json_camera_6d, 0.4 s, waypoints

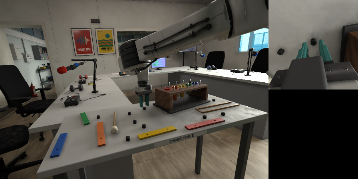R 64 95 832, 7 97 25, 90 -16 41, 32. Base. Camera 340, -6 -97 -25
{"arm": {"position": [0.064, 0.095, 0.832], "rotation": [-0.434, -0.195, 0.880, 0.899, -0.165, 0.407], "gripper": 0.032}, "base": [0.000, 0.000, 0.000]}

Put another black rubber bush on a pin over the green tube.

{"arm": {"position": [0.066, 0.114, 0.837], "rotation": [-0.435, -0.195, 0.879, 0.898, -0.164, 0.408], "gripper": 0.000}, "base": [0.000, 0.000, 0.000]}
